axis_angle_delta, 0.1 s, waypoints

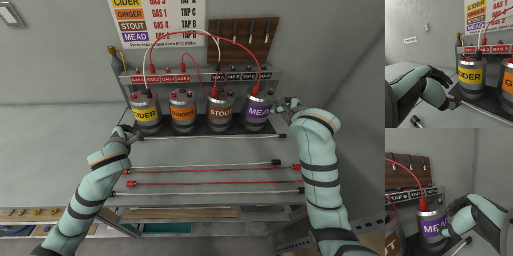R 621 -328 223, 72 34 -60, 56 -80 22, 35, tips 13 16 105, 17 63 105, 3 63 105. L 549 179 173, 67 -26 -69, -56 -79 -24, 35, tips 12 -16 104, 18 -63 105, 3 -63 106. Base. Head 0 32. Camera 194 -39 540, 72 2 -70, 0 -100 -3

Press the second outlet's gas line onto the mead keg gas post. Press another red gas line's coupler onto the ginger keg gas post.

right position: -1.1 -0.4 -0.1; rotation: -0.66 0.56 0.50 5.9; gripper: 3.4; thumb: 0.0 0.0 0.0; index: 0.0 0.0 0.0; middle: 0.0 0.0 0.0
left position: -0.6 0.6 -1.1; rotation: 0.64 0.53 -0.56 5.4; gripper: 3.5; thumb: 0.0 0.0 0.0; index: 0.0 0.0 0.0; middle: 0.0 0.0 0.0
base: 0.0 0.0 0.0
head: 0.0 0.2
